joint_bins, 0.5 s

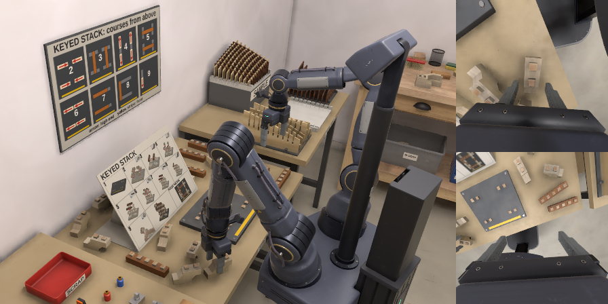R joints -9 12 9 99 -21 77 24, 407 -180 297, 0 0 -100, 0 -100 0, 110. L joints 10 23 -2 138 -55 24 -68, 287 252 50, 0 0 -100, -95 30 0, 56. Torso joints 505. Base. Camera -399 1062 1105, 54 -66 -52, -75 -66 6

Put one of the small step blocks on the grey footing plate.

128 128 128 128 128 128 128 255 122 139 118 128 112 118 143 129 128 128 128 128
